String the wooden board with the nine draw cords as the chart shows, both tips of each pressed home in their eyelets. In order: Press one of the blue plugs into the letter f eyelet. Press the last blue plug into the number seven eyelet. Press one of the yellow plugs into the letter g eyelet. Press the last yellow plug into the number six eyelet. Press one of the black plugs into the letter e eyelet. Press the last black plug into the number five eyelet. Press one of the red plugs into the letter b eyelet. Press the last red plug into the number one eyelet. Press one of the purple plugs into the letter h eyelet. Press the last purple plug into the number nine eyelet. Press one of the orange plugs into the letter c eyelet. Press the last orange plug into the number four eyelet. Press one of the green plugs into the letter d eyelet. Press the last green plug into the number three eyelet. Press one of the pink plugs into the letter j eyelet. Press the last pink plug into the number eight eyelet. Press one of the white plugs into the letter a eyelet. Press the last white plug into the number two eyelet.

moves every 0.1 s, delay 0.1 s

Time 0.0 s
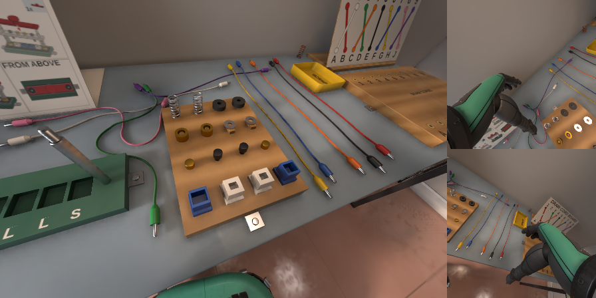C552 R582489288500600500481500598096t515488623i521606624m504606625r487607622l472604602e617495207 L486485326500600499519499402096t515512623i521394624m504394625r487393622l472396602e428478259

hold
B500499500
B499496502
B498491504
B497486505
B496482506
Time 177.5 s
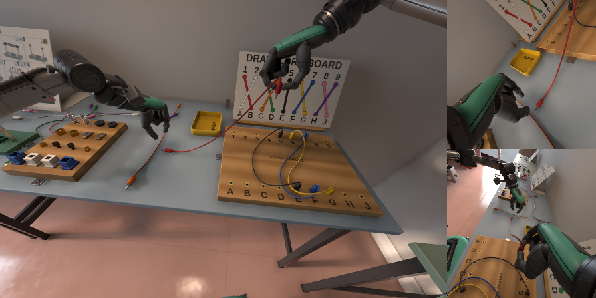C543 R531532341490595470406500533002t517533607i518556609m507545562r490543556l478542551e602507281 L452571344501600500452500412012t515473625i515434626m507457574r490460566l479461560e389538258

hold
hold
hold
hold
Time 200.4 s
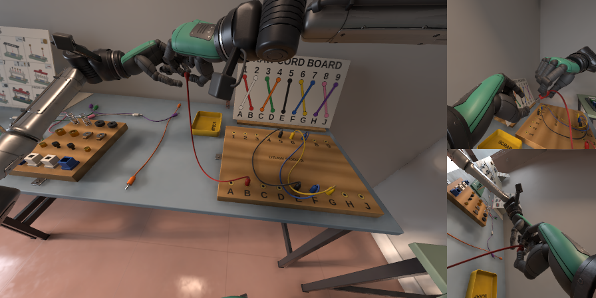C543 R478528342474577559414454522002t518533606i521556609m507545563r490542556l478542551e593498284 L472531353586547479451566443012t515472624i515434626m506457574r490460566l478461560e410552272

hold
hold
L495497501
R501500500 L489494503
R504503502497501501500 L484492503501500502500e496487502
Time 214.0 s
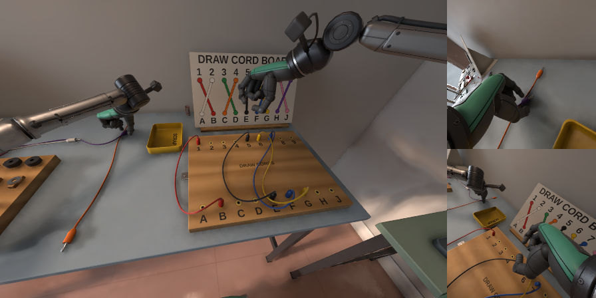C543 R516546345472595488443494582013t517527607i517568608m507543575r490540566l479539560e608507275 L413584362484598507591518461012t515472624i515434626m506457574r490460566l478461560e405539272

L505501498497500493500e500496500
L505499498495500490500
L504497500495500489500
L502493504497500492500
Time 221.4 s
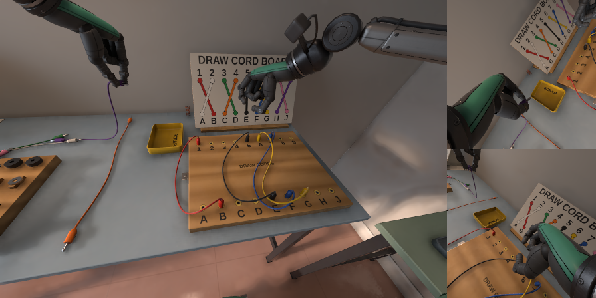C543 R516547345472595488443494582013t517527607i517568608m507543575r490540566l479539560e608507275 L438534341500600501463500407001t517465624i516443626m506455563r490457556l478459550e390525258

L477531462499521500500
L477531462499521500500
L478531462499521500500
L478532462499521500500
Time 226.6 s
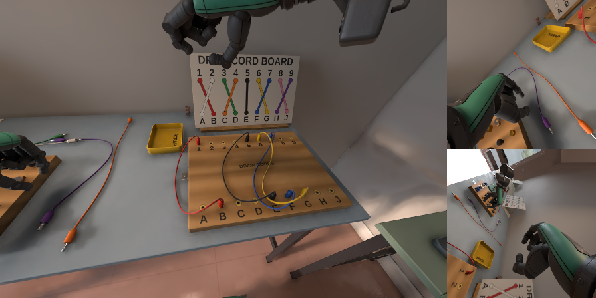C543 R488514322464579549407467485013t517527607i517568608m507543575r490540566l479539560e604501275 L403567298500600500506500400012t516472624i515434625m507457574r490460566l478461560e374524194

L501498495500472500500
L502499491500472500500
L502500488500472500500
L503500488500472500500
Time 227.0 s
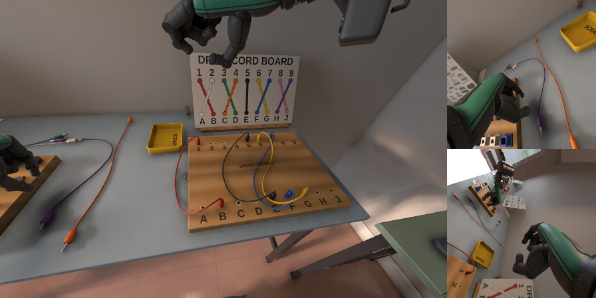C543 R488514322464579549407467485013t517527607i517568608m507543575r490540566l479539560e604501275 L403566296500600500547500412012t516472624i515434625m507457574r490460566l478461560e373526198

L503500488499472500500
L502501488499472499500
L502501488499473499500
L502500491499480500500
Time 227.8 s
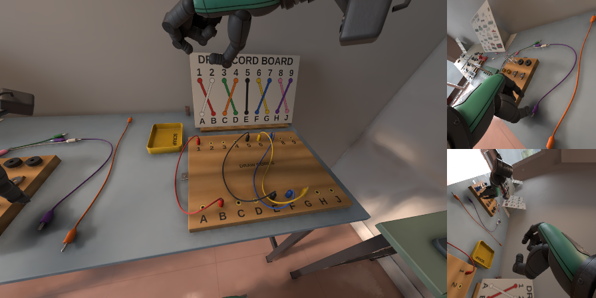C543 R488514322464579549407467485013t517527607i517568608m507543575r490540566l479539560e604501275 L405566288500600501590500456012t516472624i515434625m507457574r490460566l478461560e372536214

L501500496499492500500e501488507
L501500496499491500500e499482504
L501500496500491500500e500481504
R500500500 L501499496500491500500e500481504
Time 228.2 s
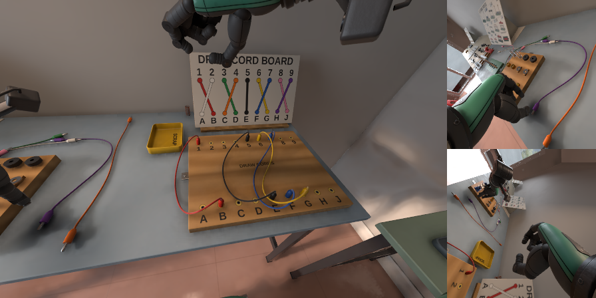C543 R488513322464579549407467485013t517527607i517568608m507543575r490540566l479539560e604501275 L405566286500600500595500468012t516472624i515434625m507457574r490460566l478461560e372531217

L501500495499491499500e501482504
Re500498499 L501500496500490499500e502482504
Re501503501 L501500495500490500500e502482505
L501501493499485500500e504477506
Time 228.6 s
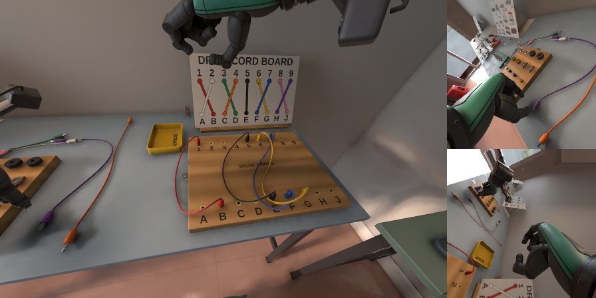C543 R488514322464579549407467485013t517527607i517568608m507543575r490540566l479539560e604501275 L406567285500600500598500483012t516472624i515434625m507457574r490460566l478461560e372524218

L501502492499479500500e506473510
L501505492500481500500e506482510
L501509493500486500500e504492508
L500510496500492500500
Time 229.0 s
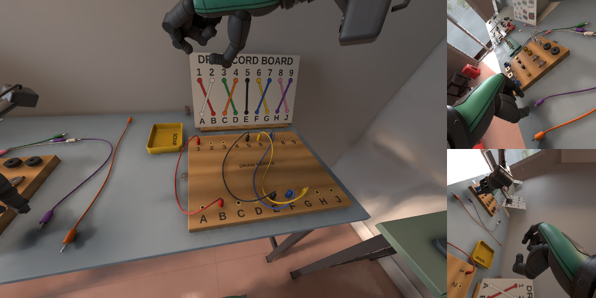C543 R488514322464579549407467485013t517527607i517568608m507543575r490540566l479539560e604502276 L406568281500600500600500509012t516472624i515434625m507457574r490460566l478461560e374515221

L500508499
L500505500
hold
hold
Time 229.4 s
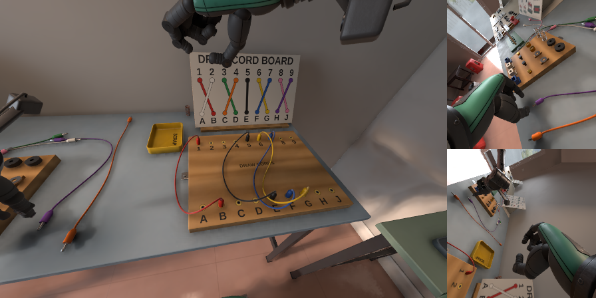C543 R488513322464579549407467485013t517527607i517568608m507543575r490540566l479539560e604502276 L406571281500600500599500514012t516472624i515434625m507457574r490460566l478461560e375514223

hold
L500506502500499500500
L499514505500498500500
L498522507500497500500
L497526508500497500500
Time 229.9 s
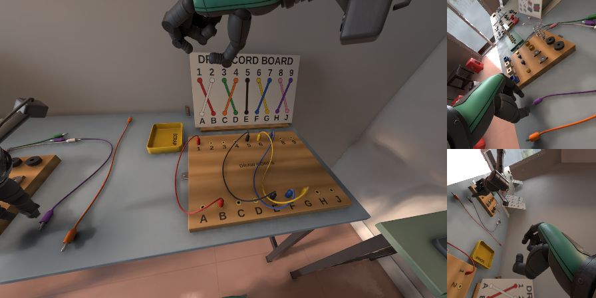C543 R488513322464579549407467485013t517527607i517568608m507543575r490540566l479539560e604502276 L406574282500600500599500515012t516472624i515434625m507457574r490460566l478461560e375514224

L498523505
L499517502500499500500
L500512501
L500508500
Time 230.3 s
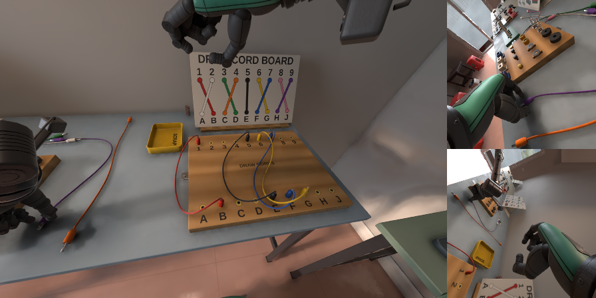C543 R488514322464579549407467485013t517527607i517568608m507543575r490540566l479539560e604502276 L405584284500600499598500518012t516472624i515434625m507457574r490460566l478461560e375516228

hold
hold
L500502500t500498500i500502500
Lt499496500i500504500
hold
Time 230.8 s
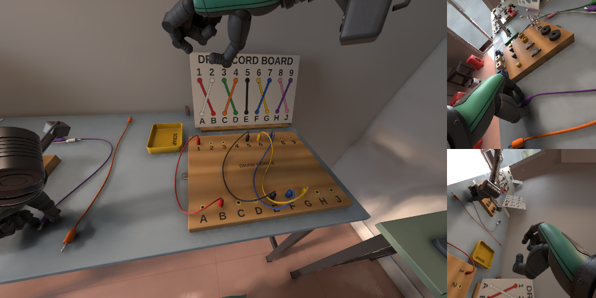C543 R488514322464579549407467485013t517527607i517568608m507543575r490540566l479539560e604502276 L405586284499600500598501518011t515472624i515434625m507457574r490460566l478461560e375517229

Lt500496500i501505500
Lt500496500i501506500
Lt500496500i501506500
Lt500496500i501508499
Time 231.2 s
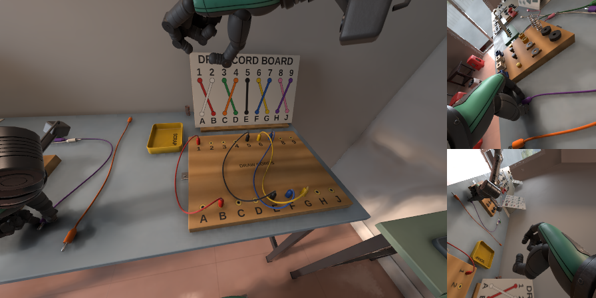C543 R488514322464579549407467485013t517527607i517568608m507543575r490540566l479539560e604502276 L405586284499600500598501518005t515467624i515436626m507457574r490460566l478461560e375517229

Lt500496500i501509499
Lt500496500i501508499
Lt501497499i501506498
Lt501493497i502510496m500500498r500500498l501500498
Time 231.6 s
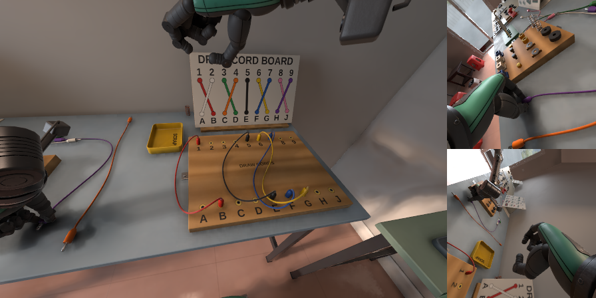C543 R488514322464579549407467485013t517527607i517568608m507543575r490540566l479539560e604502276 L405586284499600500598501518001t515464625i516440627m507457574r490460566l478461560e375517229

Lt501489496i502514495m500500497r500500497
Li502512496m500500497r500500497l501500497
Li502512496m500500497r500500497
Lm500500497r500500497l501500497
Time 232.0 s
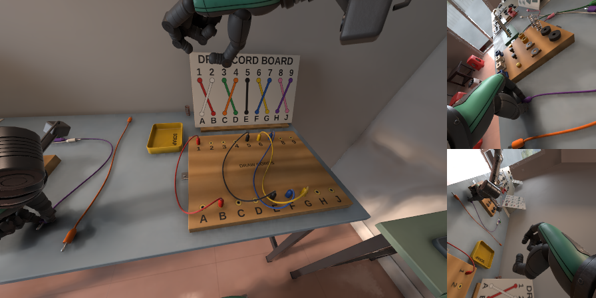C543 R488513322464579549407467485013t517527607i517568608m507543575r490540566l479539560e604502276 L405586284499600500598501518000t515464624i516441626m507457571r490460563l479461557e375517229

Lm500500497r500500497
hold
Lm500500497r500499497l500500498
L501499500
L501494500m500500497r500499498l500499498
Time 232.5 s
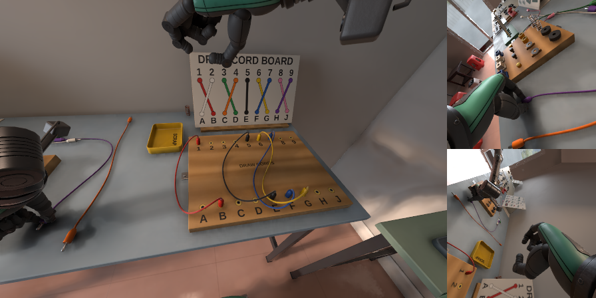C543 R488513322464579549407467485013t517527607i517568608m507543575r490540566l479539560e604502276 L405586284499600500598501518000t515464624i516441626m507456567r490460559l479461554e375517229

L500486503501502499500e501493496
L500480508503504499500m500499498r500499498l500499499e501492495
L501476518505508499500
L501475529507512498500
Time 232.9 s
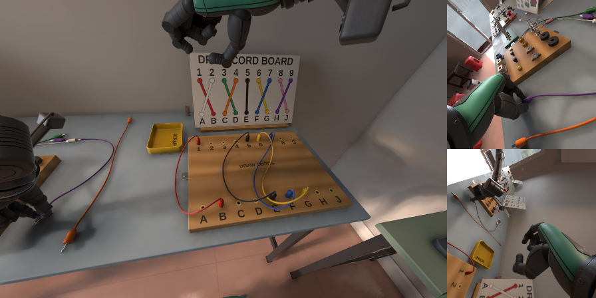C543 R488514322464579549407467485013t517527607i517568608m507543575r490540566l479539560e604502276 L405581286500600502599499515000t515464624i516442626m507456564r490459557l479460552e375515228

L501475539510516497500m500499499r499499499l500499499
L501476545512519497500
L501476547512520497500
L501476547512520497500
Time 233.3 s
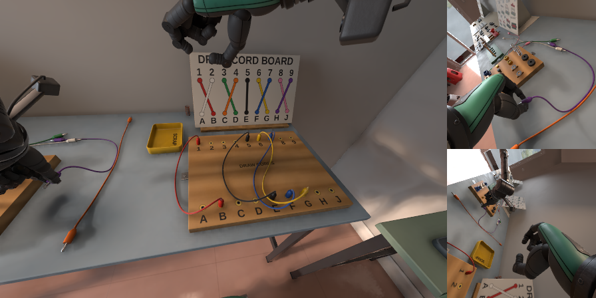C543 R488514322464579549407467485013t517527607i517568608m507543575r490540566l479539560e604502276 L406570302506599514600495492001t515464624i516442626m507455563r490458556l478459551e376513227

L501476548513520497500
L501476548514520496500
L504476546513520496500
L508477544513520497500
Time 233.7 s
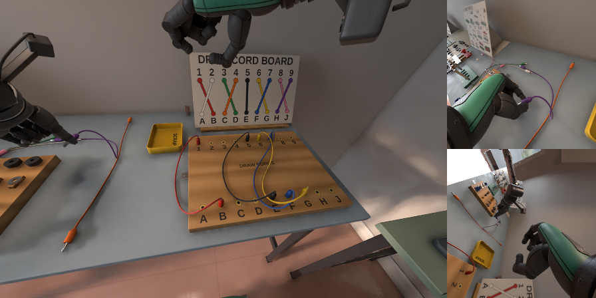C543 R488514322464579549407467485013t517527607i517568608m507543575r490540566l479539560e604502276 L407560324518594528592494462001t515464624i516442626m507454563r490458556l478459551e376513228

L516478543513520497500
L522479541513520496500t502488496r500499500
L526479540513520496500e506495514
L528479539513520496500
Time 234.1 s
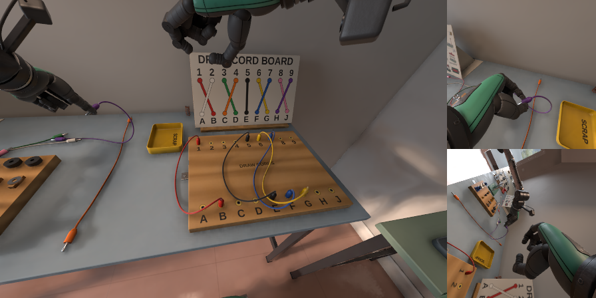C543 R488514322464579549407467485013t517527607i517568608m507543575r490540566l479539560e604502276 L413550343532587536577499436001t515464624i516442626m507454563r490457556l478459551e378513233

L529479538513519496500
L530481537513519496500
L534483533513520496500
L538485527513520496500e512503523
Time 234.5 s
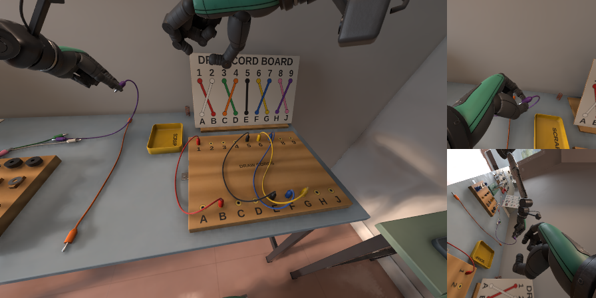C543 R488514322464579549407467485013t517527607i517568608m507543575r490540566l479539560e604502276 L426541360548578540555509417001t516464624i516441626m507454563r490457556l478459551e382511243

L544488520513520496500e511504521
L548490514513520496500e511510521
R497499499 L548492509513520495500e510514520
R493500498 L543494504512520495500e508522518
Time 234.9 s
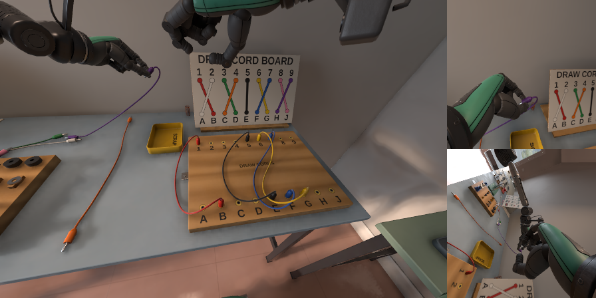C543 R488514322464579549407467485013t517527607i517568608m507543575r490540566l479539560e604502276 L445535370563569536528523407001t516464624i516441626m507454563r490457556l478459551e387514252

R483500497 L530495493512519496500e500533509
R472499496 L515494481512519496500
R461499493 L497495467512520495500
R454500491501500500500 L484495457512520495500
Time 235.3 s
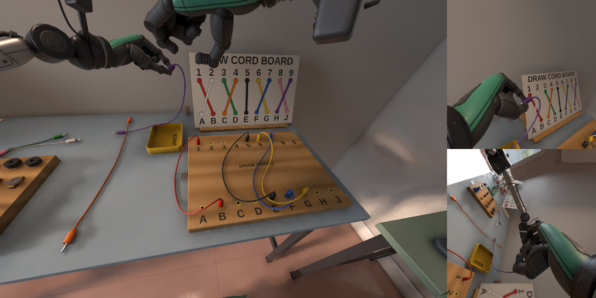C543 R481514321464579549407467485013t517527607i517568608m507543575r490540566l479539560e599497278 L460532367576559527502539408001t516464624i516441626m507454563r490457556l478459551e387526256

R453501493 L478495451513520496500
R458503497 L478495450513521496500
R468507504 L480496454511520496500
R477511511e479505516 L483496460509518497500e499527486
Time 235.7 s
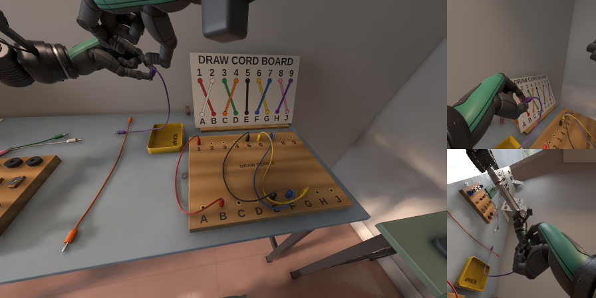C543 R462515319465579549406468485013t517527607i517568608m507543575r490540566l479539560e584487282 L452529347585551514480556420001t516464624i516441626m507454563r490457556l478459551e381543246

R484514516e486525526 L488497470507514498500e503524493
R490515518e491542532 L493500480504510498500e503518497
R495511514e495542526 L497500490e502509499
R499505508e498532517
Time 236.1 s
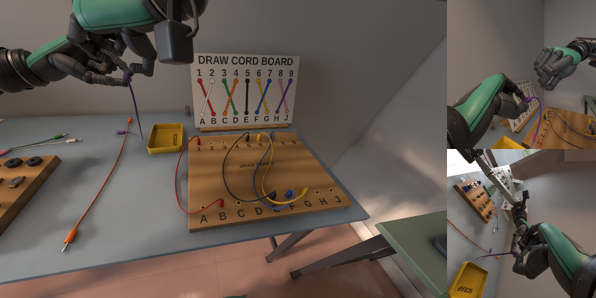C543 R454520324464579549407468485013t517527607i517568608m507543575r490540566l479539560e576496292 L447528334588547503468565432001t516464624i516441626m507454563r490457556l478459551e381552241

R501500503e500515507 L500499498500501500500
Re502506502
hold
hold
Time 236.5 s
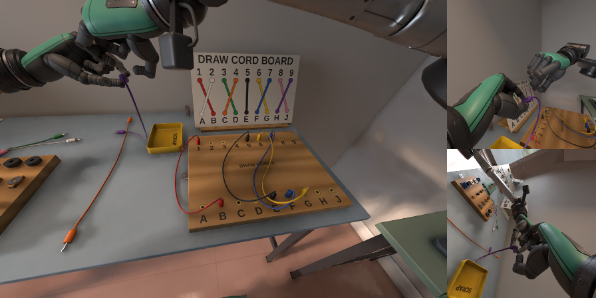C543 R453521327464579550407467485013t517527607i517568608m507543575r490540566l479539560e575505297 L446527333588547502466566432001t516464624i516441626m507454563r490457556l478459551e381553241

hold
R500499499
hold
hold
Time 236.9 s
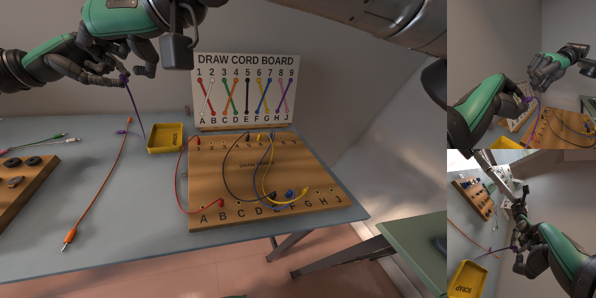C543 R453521327464579550407467485013t517527607i517568608m507543575r490540566l479539560e575505297 L446528333588547501466566432001t516464624i516441626m507454563r490457556l478459551e381553241

hold
hold
hold
hold
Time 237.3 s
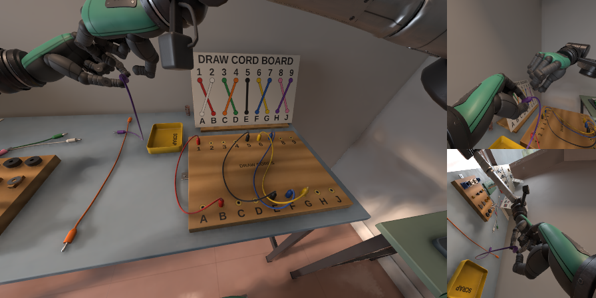C543 R453521327464579550407467485013t517527607i517568608m507543575r490540566l479539560e575504297 L446528333588547501466565432001t516464624i516441626m507454563r490457556l478459551e381553241

hold
hold
hold
hold
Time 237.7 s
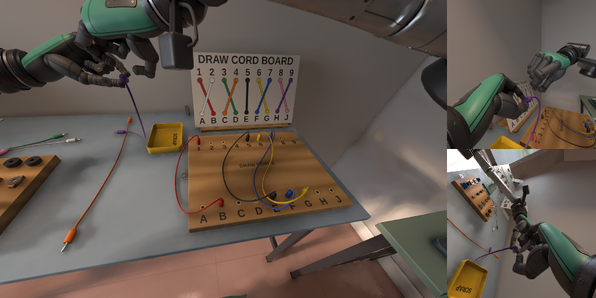C543 R453521327464579550407467485013t517527607i517568608m507543575r490540566l479539560e575504297 L446528333588547501466566432001t516464624i516441626m507454563r490457556l478459551e381553241

hold
R505500501
R512500502e510497495 L502499500
R520501504e519496491 L507499501
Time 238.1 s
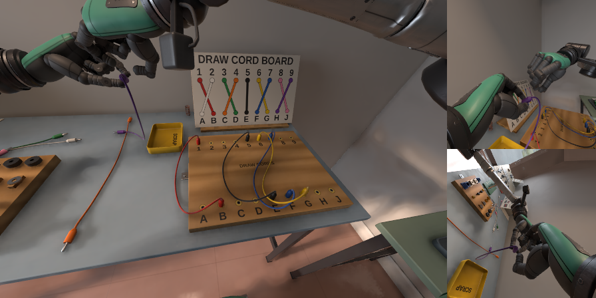C543 R454521327464579550407467485013t517527607i517568608m507543575r490540566l479539560e576505296 L446528333588547501466566432001t516464624i516441626m507454563r490457556l478459551e381553241

R526501505 L513499501
R527501506 L520499502
R525501506 L524499504
R518501505 L526499504
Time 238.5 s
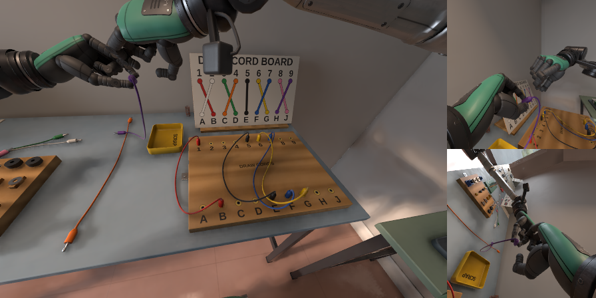C543 R464522329464579550407467485013t517527607i517568608m507543575r490540566l479539560e585505293 L452528334588547501466565432001t516464624i516441626m507454563r490457556l478459551e382553243

R510501502 L525499503
R504500500 L519499502
L513499501
L506499501
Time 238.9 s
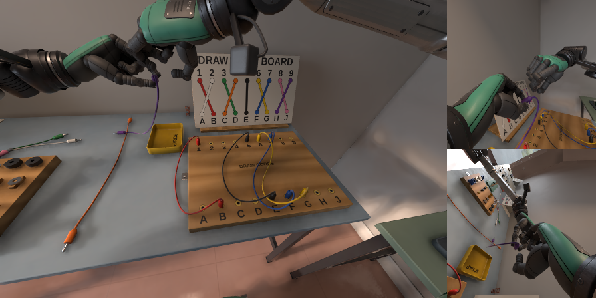C543 R469523331464579550407467485013t517527607i517568608m507543575r490540566l479539560e589507291 L462528335588547501466565432001t516464624i516441626m507454563r490457556l478459551e385554247

Li501511497
hold
hold
hold
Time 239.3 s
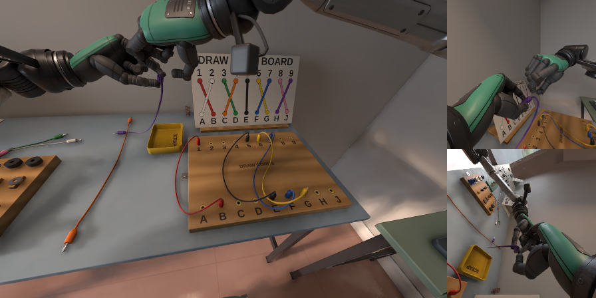C543 R469523331464579550407467485013t517527607i517568608m507543575r490540566l479539560e589507291 L464528335588547501466565432001t516463624i516441626m507455563r490457556l478459551e385554248

hold
hold
hold
R498501501500501501500
R495504503500502502500
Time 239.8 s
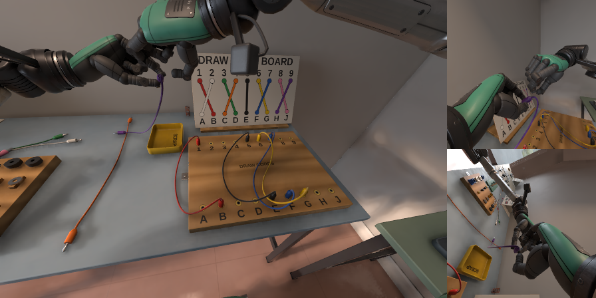C543 R469522331464579550407467485013t517527607i517568608m507543575r490540566l479539560e589507291 L463528335588547501466565432001t516463624i516441626m507455563r490457556l478459551e385554247

R493506505501502503500
R492508507501503504500
R493508506499506506500
R495506505497507508500
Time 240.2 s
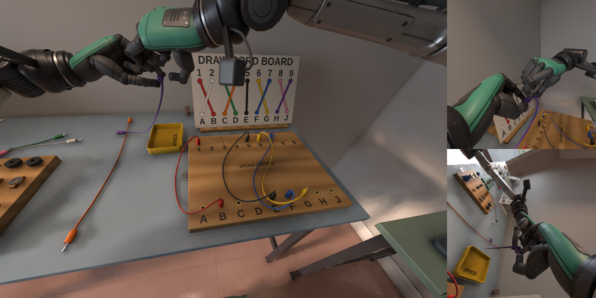C543 R466525333463577551408463488013t517527607i517568608m507543575r490540566l479539560e588507292 L463528335588547501466565432001t516463624i516441626m507455563r490457556l478459551e385554247

R497504503497506508500
R498503502498504506500
R499502501499502504500
hold
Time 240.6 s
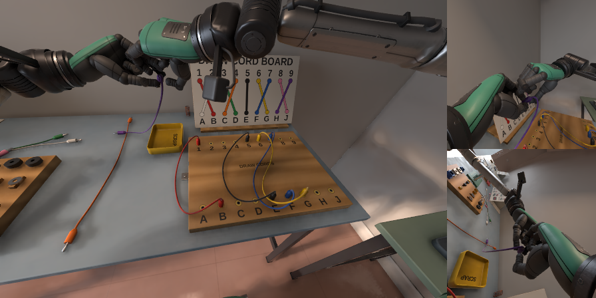C543 R465527335459575552412453498013t517527607i517568608m507543575r490540566l479539560e588508293 L463527335588547501466565432001t516463624i516441626m507455563r490457556l478459551e385554248

hold
hold
Rt500505500i500495500
hold
Ri501495500
